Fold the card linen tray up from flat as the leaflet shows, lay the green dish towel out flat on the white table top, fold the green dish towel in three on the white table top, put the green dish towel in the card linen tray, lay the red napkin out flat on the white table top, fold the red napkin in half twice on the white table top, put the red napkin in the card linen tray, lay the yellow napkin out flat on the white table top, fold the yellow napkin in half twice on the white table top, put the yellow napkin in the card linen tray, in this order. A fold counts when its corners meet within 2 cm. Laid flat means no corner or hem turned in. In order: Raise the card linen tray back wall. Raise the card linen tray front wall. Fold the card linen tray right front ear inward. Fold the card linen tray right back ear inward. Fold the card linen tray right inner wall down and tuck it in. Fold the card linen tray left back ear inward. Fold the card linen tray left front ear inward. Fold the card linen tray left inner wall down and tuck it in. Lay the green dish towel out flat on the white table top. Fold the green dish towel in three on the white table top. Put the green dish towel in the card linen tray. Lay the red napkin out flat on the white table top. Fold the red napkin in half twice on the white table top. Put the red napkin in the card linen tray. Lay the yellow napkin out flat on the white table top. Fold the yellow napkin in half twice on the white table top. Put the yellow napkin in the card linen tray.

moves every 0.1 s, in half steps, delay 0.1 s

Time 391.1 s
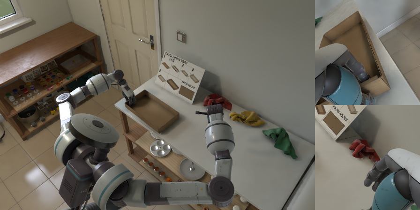C545 R569820525499600500537500593054t521521653i530595655m506596655e553782387 L420867629501600500426501567005t521456653i530432654m505430654e315817583

R553500466500522500500t500499500i499501500m500501500 L465502548500502502500
R549500466500520498500t500496500i499504500m500504500e497494478 L466500546e507500503
R546500469500520498500t500499500i500501500m500501500 L466500542502502502500e505492505
R544498469500520500500t500495500i500504500m500504500 L467498537502502502500
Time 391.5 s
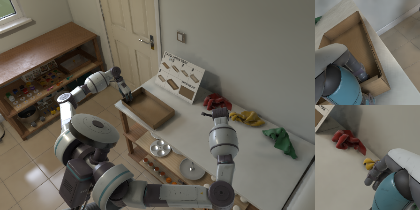C545 R580821517499600501551500586060t521518653i529598655m506599655e552782382 L413867639500600499426501568005t521456653i530432654m505430654e317817584

R542498469498520500500t500499500i500501500m500501500 L471498533
R540500470498518500500t500495500i500504500m500504500 L483500519
R537502474500516498500t500495500i500505500m500505500
R522502485500510498500 L500500500
